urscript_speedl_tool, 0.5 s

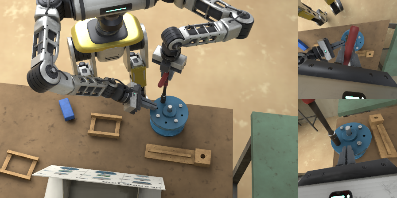R 104 1571 960, 84 55 -1, -1 0 -100, 3. L 144 1403 990, 0 100 0, 90 0 -43, 17. Base. Camera 2466, 5 84 53, 100 -6 0

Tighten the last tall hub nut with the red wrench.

speedl(in_tool([0.000, 0.000, 0.000, 0.00, 0.00, 0.00]), a=5) # right
rq_move(240) # right
speedl(in_tool([0.001, -0.001, 0.002, 0.00, -0.01, 0.17]), a=5) # left
rq_move(254) # left
set_base([0.000, 0.000, 0.000])
